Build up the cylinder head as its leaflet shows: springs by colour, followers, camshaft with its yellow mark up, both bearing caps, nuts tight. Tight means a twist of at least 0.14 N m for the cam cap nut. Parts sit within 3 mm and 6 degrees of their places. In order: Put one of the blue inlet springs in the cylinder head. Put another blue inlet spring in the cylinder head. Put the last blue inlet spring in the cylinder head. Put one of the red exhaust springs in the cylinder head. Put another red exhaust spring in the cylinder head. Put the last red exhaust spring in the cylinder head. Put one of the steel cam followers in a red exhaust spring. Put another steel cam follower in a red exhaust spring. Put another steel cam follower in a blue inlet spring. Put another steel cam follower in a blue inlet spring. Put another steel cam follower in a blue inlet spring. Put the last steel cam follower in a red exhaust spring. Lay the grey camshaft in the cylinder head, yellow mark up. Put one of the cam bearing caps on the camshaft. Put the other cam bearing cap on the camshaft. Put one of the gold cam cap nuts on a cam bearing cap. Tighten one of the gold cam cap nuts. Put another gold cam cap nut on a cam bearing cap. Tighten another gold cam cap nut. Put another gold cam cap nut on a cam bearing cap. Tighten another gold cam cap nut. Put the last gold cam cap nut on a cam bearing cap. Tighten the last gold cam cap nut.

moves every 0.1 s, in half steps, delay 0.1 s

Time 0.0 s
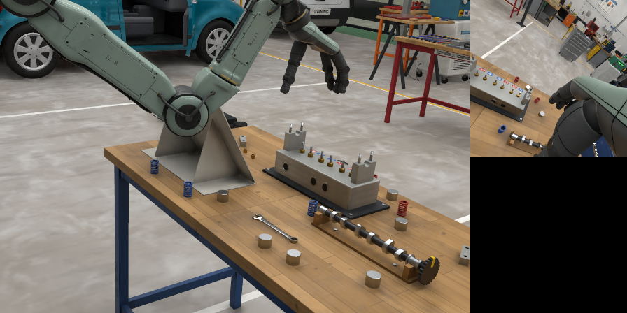C521 R551576583500600500591500542115t519487648i527625649m505626650r484626645e477589553

hold
Rm500498500
Ri497500500m500477498r500488501
Ri495500500m501448482r500451492
Ri493500499m502437455r502431465
Rm502456451r503443438
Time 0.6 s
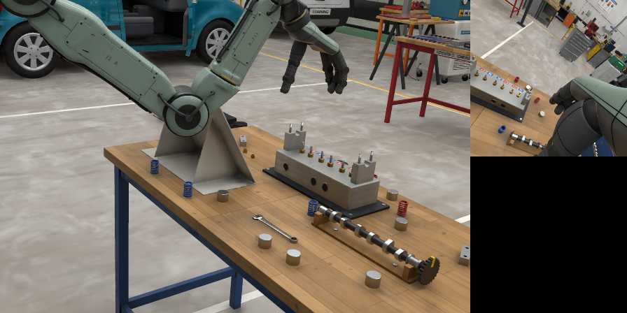C521 R552576583500600500591500542104t519487648i524625649m505597645r484605646e477589553

Rm502482466r504475447
Rm501496487r501495472
Rm500498492
Rm500500494
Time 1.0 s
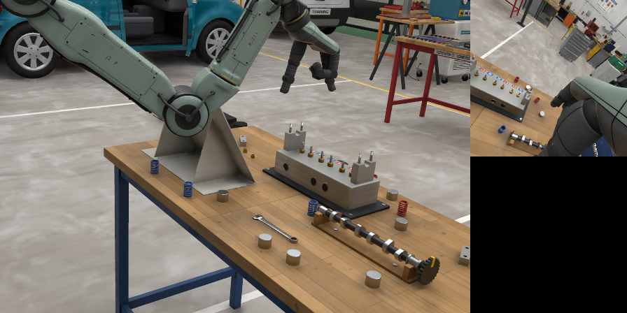C521 R551576583500600500591500542081t520487647i520621650m508553595r487548582e477589553

Rm500500496 B505500500
B516500500
B529500500
B540500499
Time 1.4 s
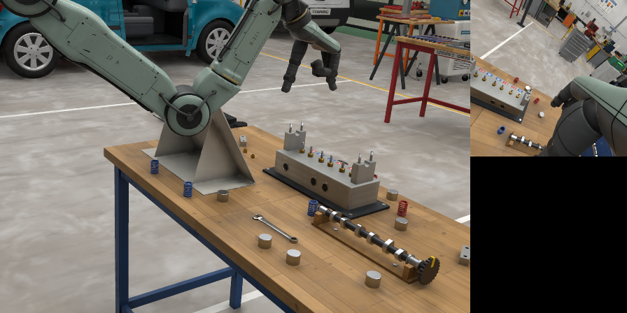C521 R553576584500600501591499542081t520487647i520621650m508553590r487548580e480589555

B544500499
B541500500
B532500500
B518500500
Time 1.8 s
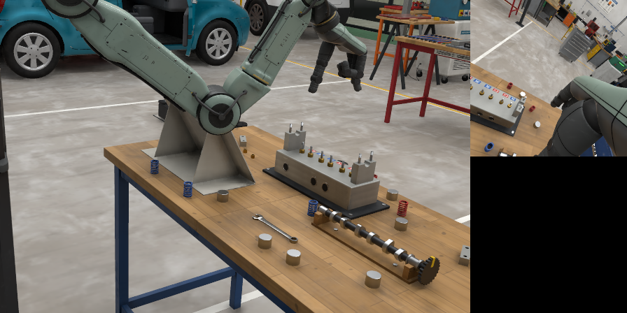C521 R572577592500600500591500542081t520487647i520621650m508553590r487548580e496589562

hold
hold
hold
hold
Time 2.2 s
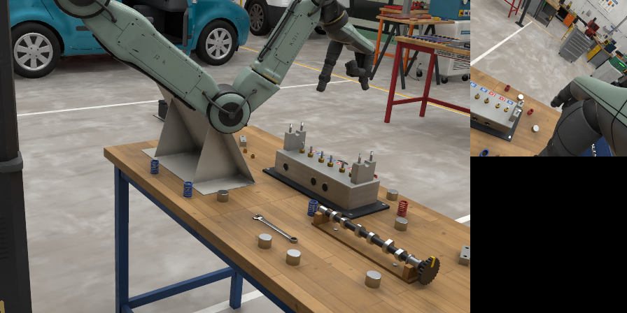C521 R574576593500600500591500542081t520487647i520621650m508553590r487548580e500589564

hold
hold
hold
hold
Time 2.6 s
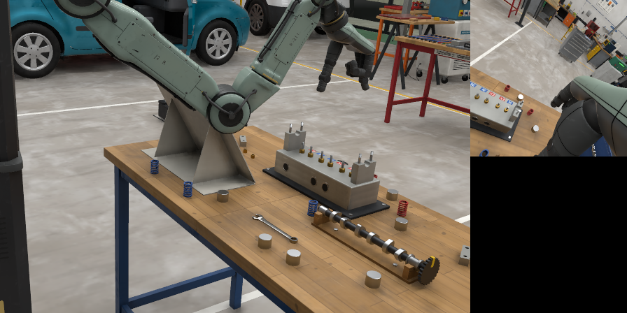C521 R575577594500600500591500542081t520487647i520621650m508553590r487548580e500589564

R497514503498500499500t500503501i500497500
R498534506494498498500t500507501i500494500
R495552509493496495500t500510501i500492500
R490566509492496493500t500510500i500493499
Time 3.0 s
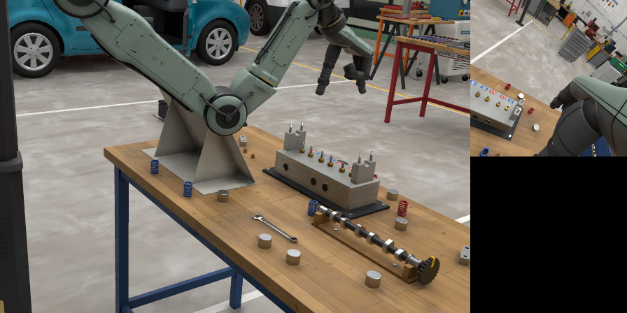C521 R574580594501600498591500542075t520490648i520616651m508553590r487548580e498591564

R488582511488494492500t500510500i500493499
R486590514486494493500t500510500i500492500
R486594516486494493500t500510500i500491500
R488594517486494491500t500511500i500490500
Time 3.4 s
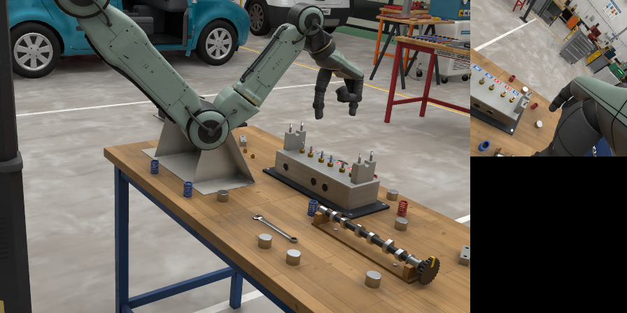C521 R572597596506599490589499546056t520504649i520606650m508553590r487548580e487601565

R488594515486492491500t500511500i500489500
R487594512488492492500t500510500i500495500
R485594512488494492500t500508500i500495500
R484596516486494491500t500502500i500496500
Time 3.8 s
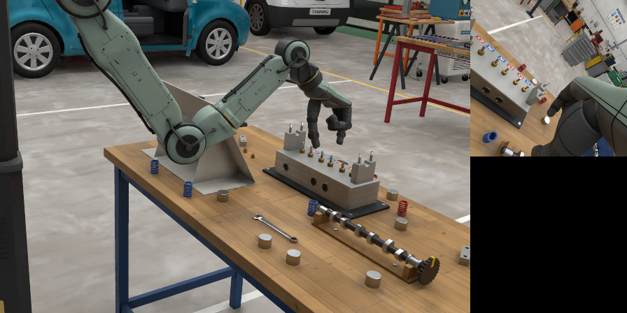C521 R570618599513597480586499551037t520517649i520593650m508553589r487548580e474611564

R486596516486494491500t500503500
R488596515488494492500t500506499i500493499m500500499r500500499
R489588513488494492500t499500500i500499500m500500501
R489576513490494492500t500499500m500500501
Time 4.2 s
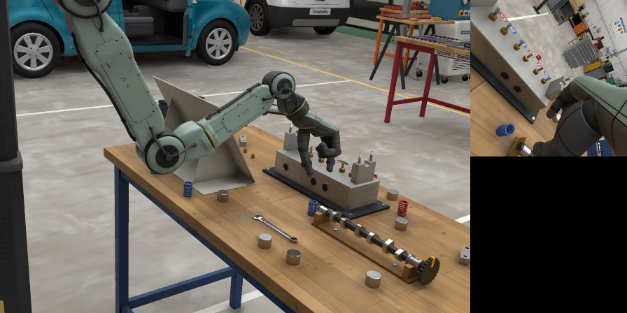C521 R567639602519594471584500555029t520523649i520589650m508552589r487548580e462617563

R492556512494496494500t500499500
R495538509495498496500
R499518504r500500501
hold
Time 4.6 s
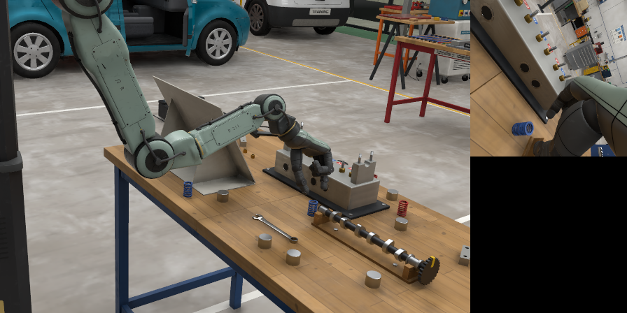C521 R566651604524591466582500557029t519523648i520589650m508552590r487548579e457619562

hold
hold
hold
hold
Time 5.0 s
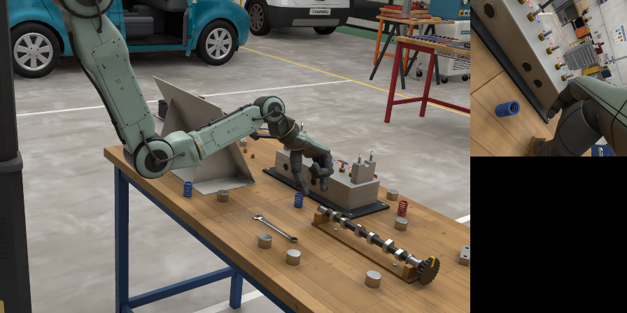C521 R566652604524591466582500557029t519523648i520589650m508552590r487548580e457619562

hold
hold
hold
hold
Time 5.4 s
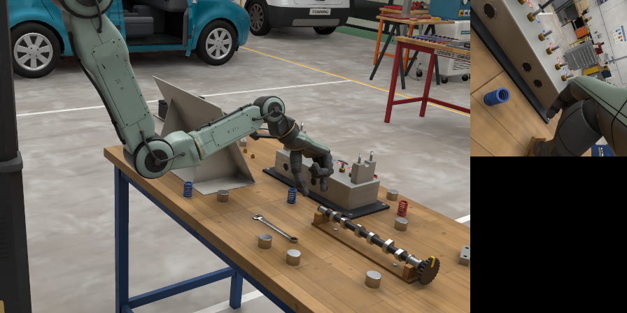C521 R566652604524591466582500557029t519523648i520589650m508552590r487548580e457619562

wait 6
R492502510
R486502521
R475502536
R466504547
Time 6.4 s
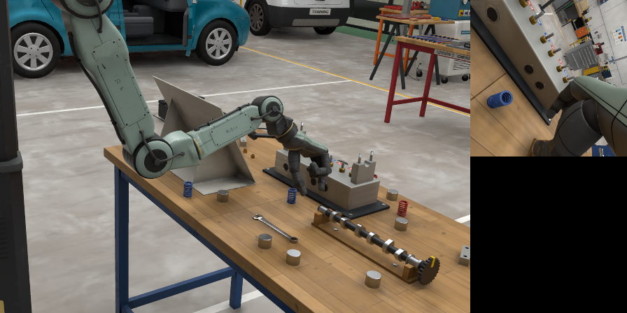C521 R564653606524591466582500557029t519523648i520589650m508552590r487548580e456619563

R461506556
R460508558
R469514551
R478524537
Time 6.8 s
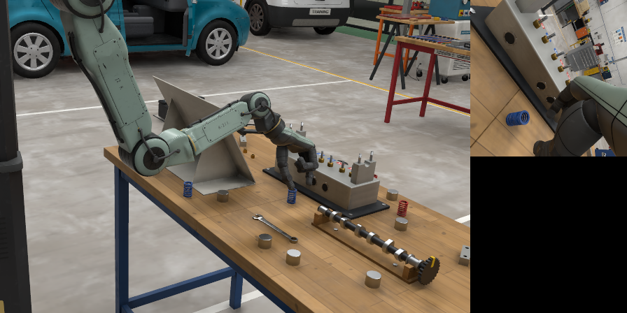C521 R556654618524591466582500557029t519523648i520589650m508552590r487548580e453619566

R489532519
R496536505
R500532500
R500526500
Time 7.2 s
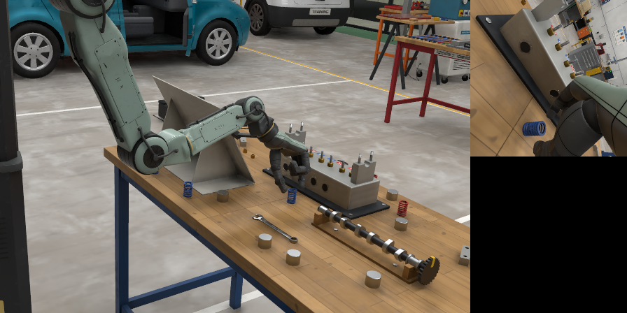C521 R553660623524591466582500557029t519523648i520589650m508552590r487548580e452619567

R499514502
hold
R500500500
hold
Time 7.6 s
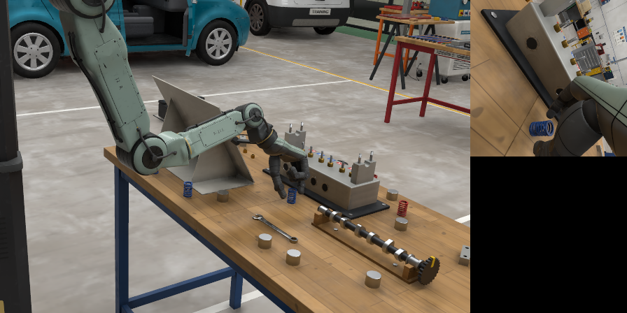C521 R553664623524591466582500557029t519523648i520589650m508552590r487548580e452620567

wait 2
Rt500503500i500496500
R502498501t500504500i500495500
Rt500504500i500495500
Rt500504500i500495500
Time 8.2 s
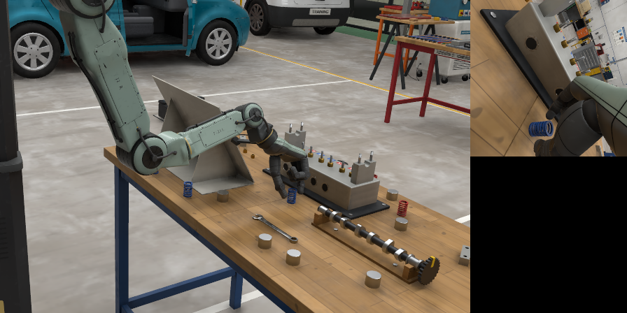C521 R554663623524591466582500557024t520526648i520586650m508552590r487548580e452620567

Ri500494500
Rt500503500i500494500
Rt500503500i501494500
Rt500504500i501494500
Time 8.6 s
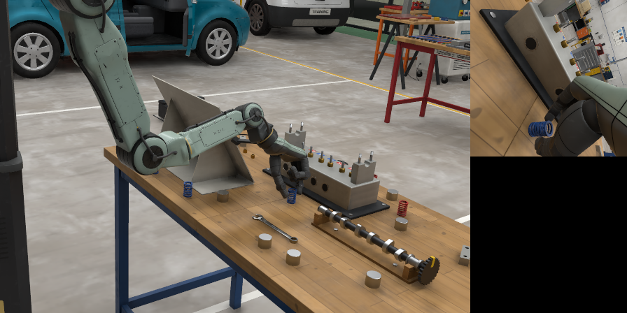C521 R554663623524591466582500557017t520530648i520579650m508552590r487548580e452620567

Rt500504500i501494500
Rt499504500i500494500
Rt500502500i500496499m500500499r500500499
Rt501510498i501490497m500500497r500501497
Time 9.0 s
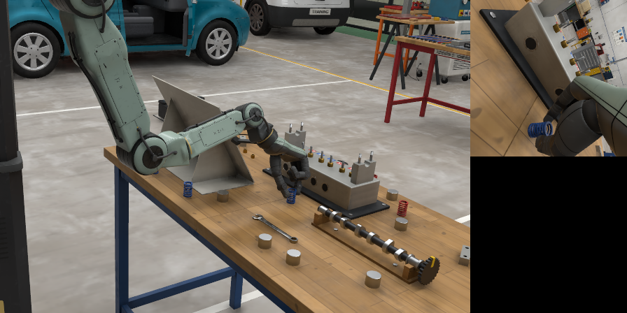C521 R554663623524591466582500557012t519532649i521574651m508552590r487548580e452620567

Rt502517495i503484494m500499496r500500496
Rt502520494i503483493m500500496r500500496
R501498498t502520494i503481493m500500496r500500497
R503488497m500500496r500500497
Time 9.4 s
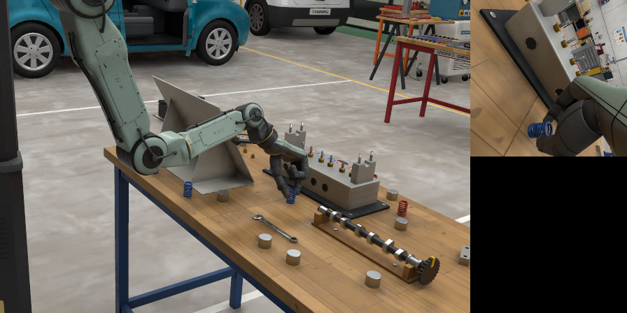C521 R554664623524591466582500557009t519534648i522572650m508552585r487548576e452620567

R506474494500498500500m500500496r500500497
R513454492t504520495m500500496r500500497
R519438488m500500496r500501497
R524424485
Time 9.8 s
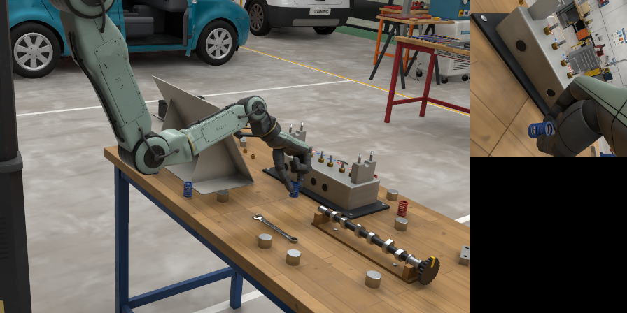C521 R556656622525591466581500558009t519534648i521572650m508553580r487549572e453619567

R531416485m500501497r500501497
R545416488
R558426497
R573444509m500501499r499502499
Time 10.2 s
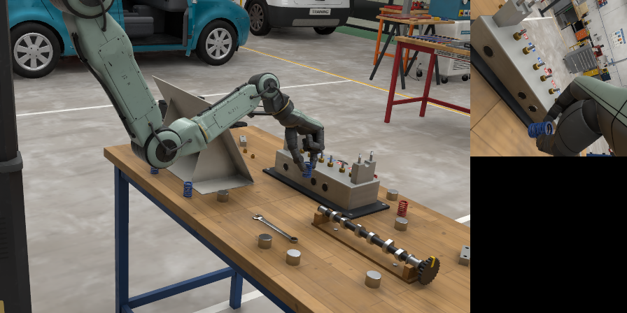C521 R564638619525591466581500558010t519534648i521572650m508554577r487550568e460616570

R582458521
R588470527
R587478531
R579484528
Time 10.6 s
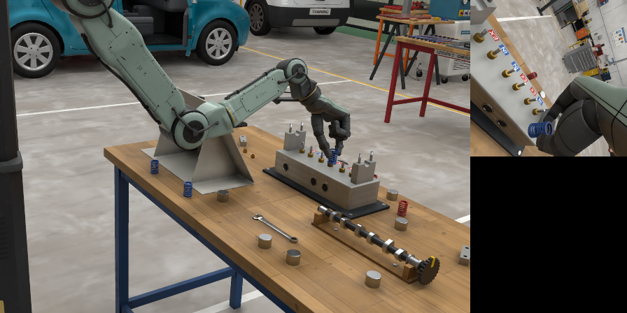C521 R582630623524591465582501558010t519534648i521572650m508554576r486552568e476605577

R570488525
R553498519
R536508513
R517516506
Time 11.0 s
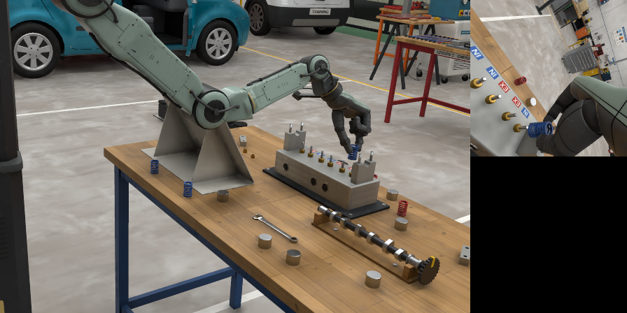C521 R596629628524591465582501558010t519534648i521572650m508554576r486552568e488593583

R503520503
R497518501
hold
R500500500
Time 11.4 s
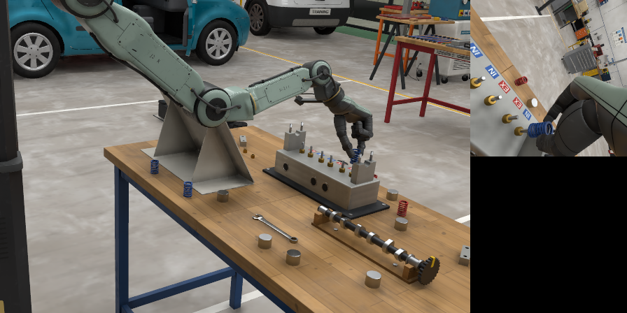C521 R597632629524591466582500558010t519534648i521572650m508554576r486552568e489592583

hold
R500500500
R500506500
R498512499
R498518499
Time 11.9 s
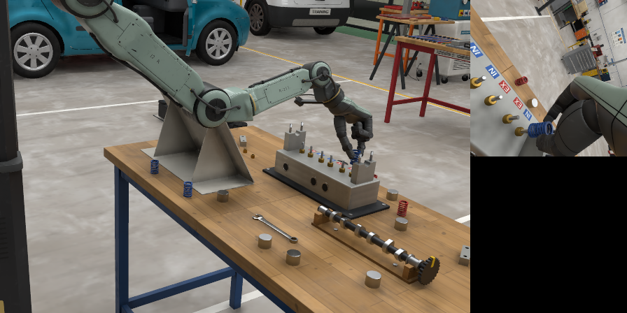C521 R597633629525591466581500558010t519534648i521572650m508554576r486552568e489592583

R497522501
R497524501
R500524500t504520494i503482494
R500520500
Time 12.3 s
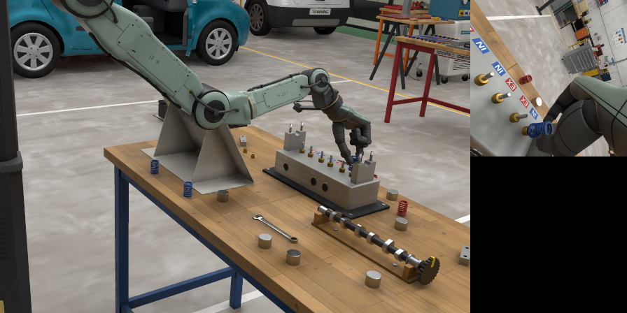C521 R597638629524591466581500558010t519534648i521572650m508554576r486552568e488593583

R500516500
R500512500
R500510500
R500510500
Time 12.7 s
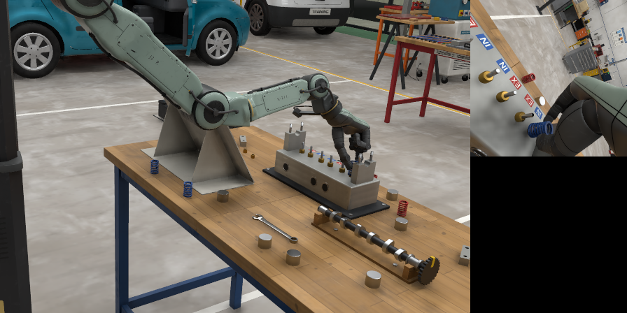C521 R597641629524591466581500558010t520534648i521573650m508554576r486552568e488594583

R500508500
hold
hold
Rt502510498i502491498
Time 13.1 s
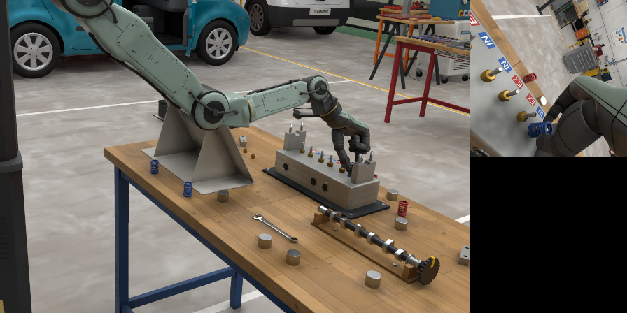C521 R597642629525591466581500558010t520534648i521572650m508554576r486552568e487594583

Rt500499500i500499500
Ri499500500
Ri499500500
Rt500500499i500501500
hold
Rt500496500i499505499m500500501r500500501
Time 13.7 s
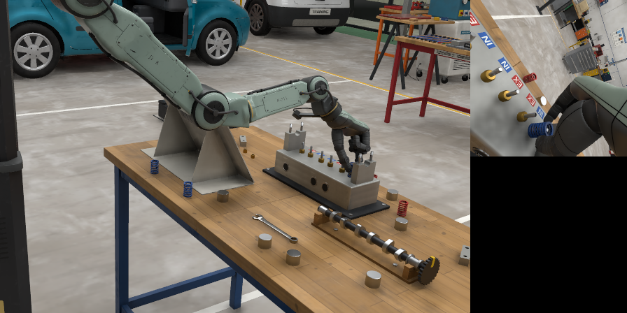C521 R597642629525591466581500558014t519532648i521574651m508554576r486552568e487594583

Rt500492501i498512499m500501504r500498505
Rt500489500i498514499m500498508r501497508
Rt500493500i499510500m500496507r501497508
Rt500498500m500499507r500499506
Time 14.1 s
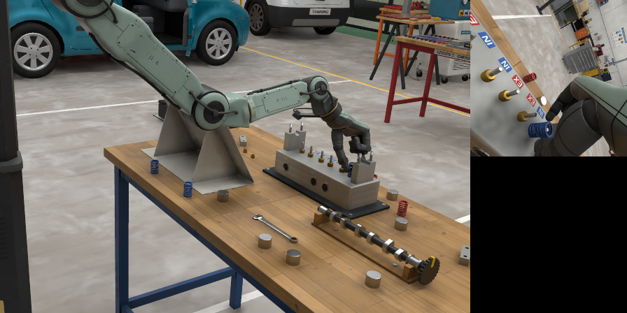C521 R597642629525591466581500558026t519524649i520585650m508554581r486549573e487594583

Rm500500505r500500504
Rm500501504
hold
hold
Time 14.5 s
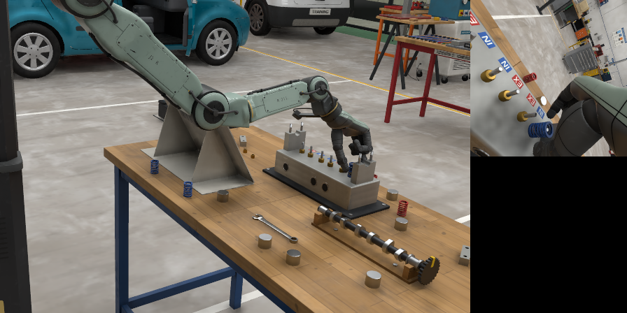C521 R597642629525591466581500558030t519522649i519590650m508552589r487548579e487594583

R500488500
R497472501
R495452502500502500500
R485440501501502503500
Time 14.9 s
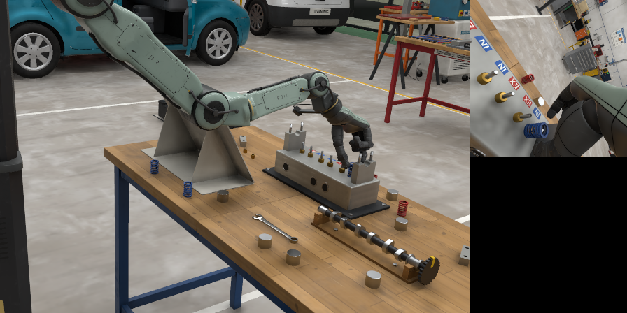C521 R597638629525591466581500558030t519522649i519590650m508552589r487549579e487594583

R462448493507504505500
R438464482512506508500
R422482474515508512500
R413492469517510512500
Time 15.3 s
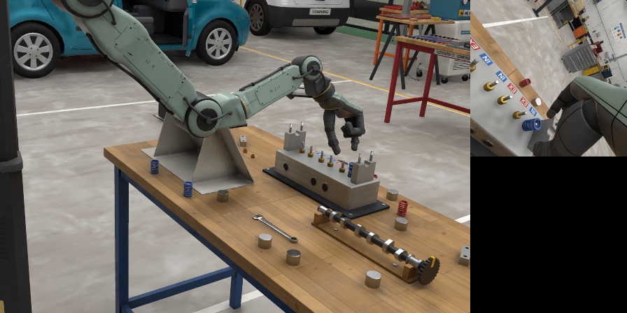C521 R587628627520594472583499555030t519522649i519590650m508552589r487549579e484598581

R408500467517510512500
R405500468517508512500
R408502467517508512500
R410506466516510514500
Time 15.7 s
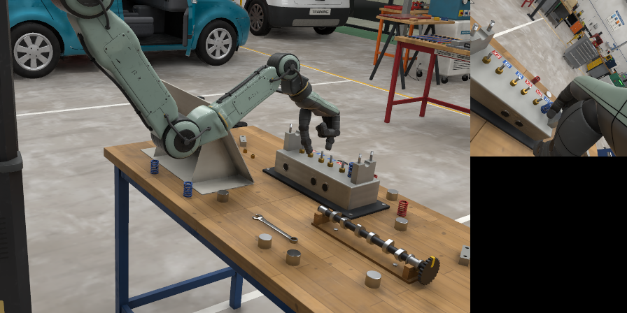C521 R566628621512598484587498550030t519522649i519590650m508552589r487549579e471610573

R410508468518510515500
R409512470518510515500
R408516474515512512500
R406518477510514508500
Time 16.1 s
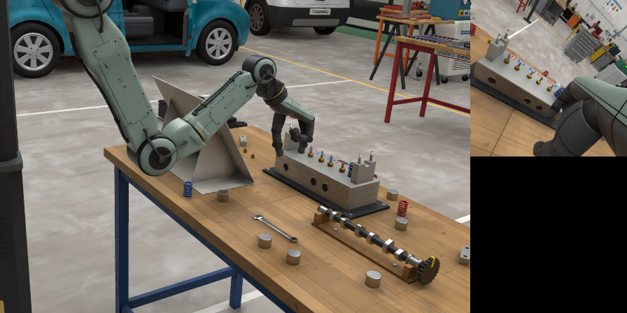C521 R546630615503600497590499543030t519522649i519590650m508552589r487549579e458618564

R405522481504516506500
R406526484501518504500
R409530487499520502500
R410536489499520502500
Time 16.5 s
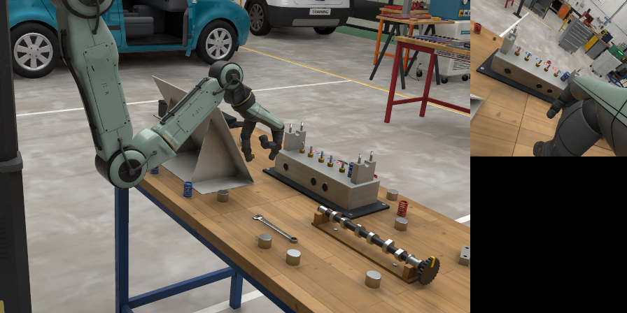C521 R525634611500600501595499531030t519522649i519590650m508552589r487549579e442624556

R410538489499520502500
R410534491499520502500
R409534500499520502500
R410534508499518502500
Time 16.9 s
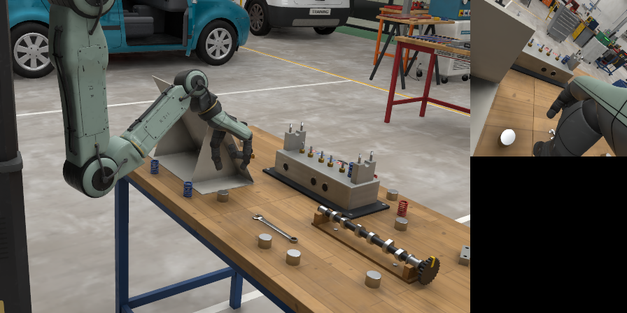C521 R505642609501600501599499516030t519522649i519590650m508552589r487549579e426626546

R416534521499512502500
R420532535
R430528543
R442524545
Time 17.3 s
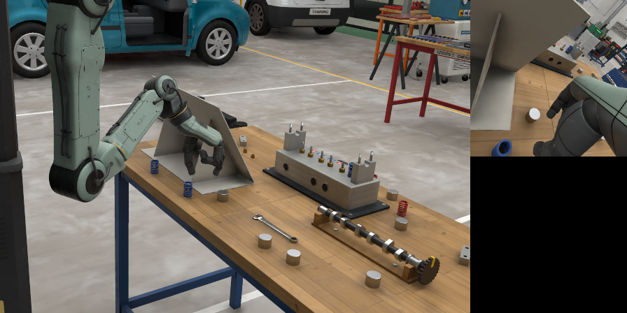C521 R487649615501600501600499509030t519522649i519590650m508552589r487549579e421626538

R459526538
R472532526
R485538514
R494542504
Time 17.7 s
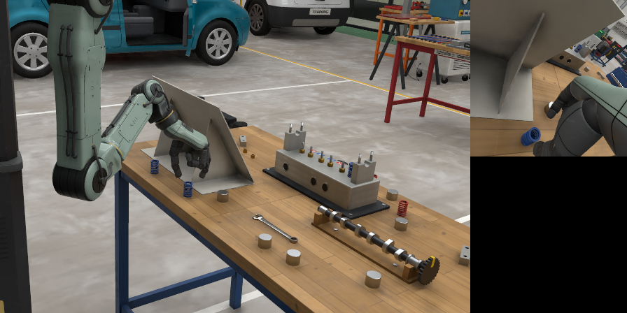C521 R478655622500600500600499509030t519522649i519590650m508552589r487549579e422626539

R497538501
R500530500
R500520500
hold
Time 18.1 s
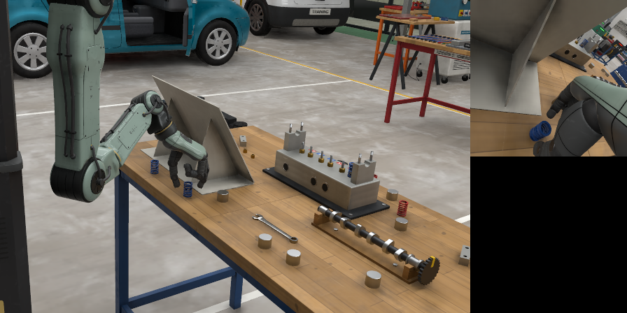C521 R478663622500600500600500509030t519522649i519590650m508552589r487549579e422626537

hold
hold
Rt500503500i500498500
R499500502t500505500i500495500
Rt500505500
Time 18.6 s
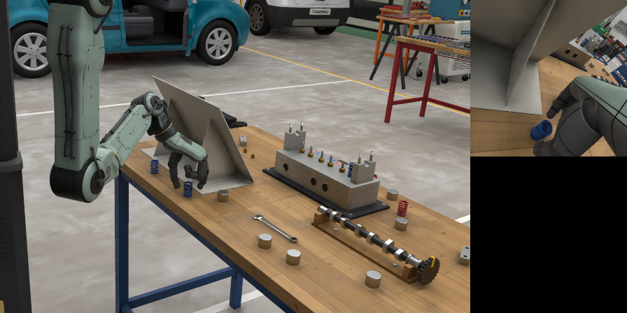C521 R478663622500600501600500509028t519524649i519589650m508552589r487549579e421626536

Rt500504500i500495500
Rt500504500i500496500
Rt500504500i500496500
Rt500504500i500495500
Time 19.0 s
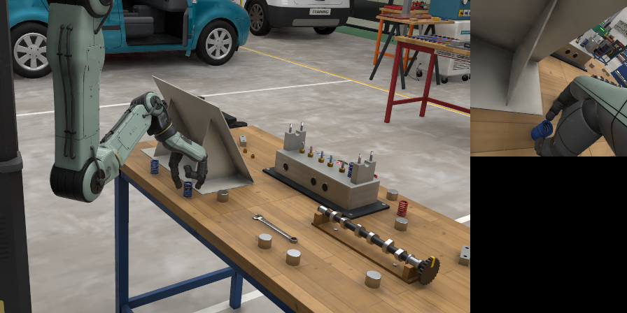C521 R478663623500600501600500509020t519529649i520583650m508552589r487549579e421626536

Rt500504500i501495500
Rt500504500i501495500
Rt500504500i501495500
Rt500505500i500496500
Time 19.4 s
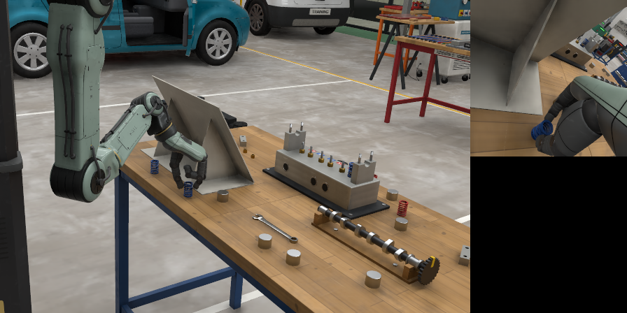C521 R478663623500600501600500509012t520534649i521577650m508553589r487549579e421626536

Rt500503499i500498499
Rt501509497i501491497m500500498r500500498
Rt501516495i502484495m500500496r500500496
R500498500t502518495i503482495
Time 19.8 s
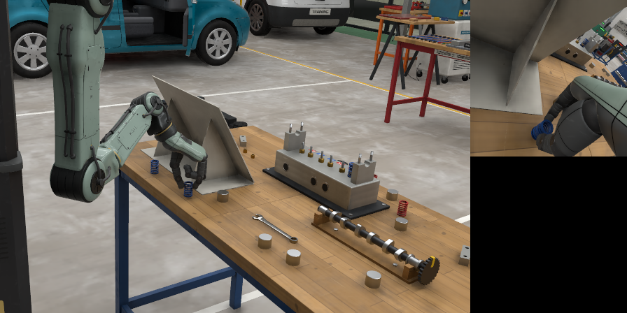C521 R478663623500600501600500509009t520536648i521576650m508553588r487549578e421626536

R499488502m500500496r500500497
R499474502m500500496r500500497
R505456498t502518495i502483494m500500496r500500497
R514444490500502500500t503518495m500500496r500501497
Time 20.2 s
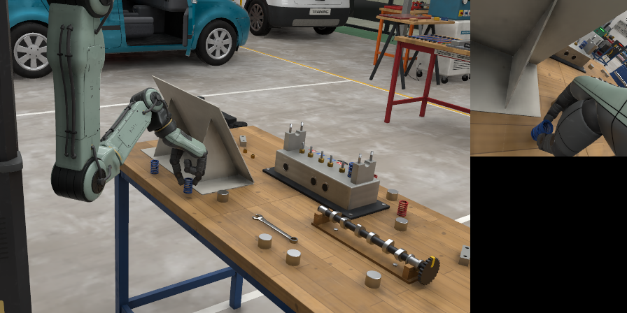C521 R478659623500600501600500509009t519536648i521574650m508553583r487549574e422626537

R537450473m500500496r500501497
R562460458
R574466454m500501497r500501497
R576466459498498499500
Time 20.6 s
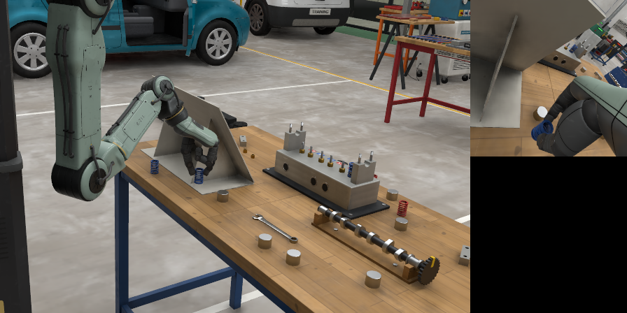C521 R488649616499600501600501508009t519536648i521574650m508553578r487550570e422626539

R580468473499490497500
R585468488499482497500m500500499r500501499
R589468502499478497500
R591468513501476498500
